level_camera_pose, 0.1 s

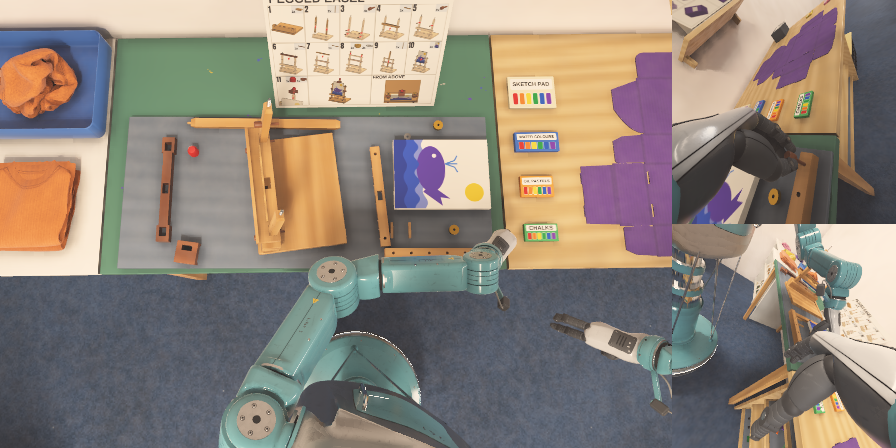R 532 1014 -68, 0 100 0, -86 0 51, 96, tips 15 -12 123, 21 106 124, 4 106 125. L 364 1071 127, 1 100 0, -70 0 -71, 5, tips 15 -37 124, 24 -58 125, 7 -56 125. Base. Camera 1154, 0 98 18, 100 0 0
R633754233500600500414500551096t500500500i500500500m500500500 L591768282501600500430500429005t500500500i500500500m500500500 B500500500

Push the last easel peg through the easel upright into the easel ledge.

L586760283509599494433502426000t501490497i499506498m500505498
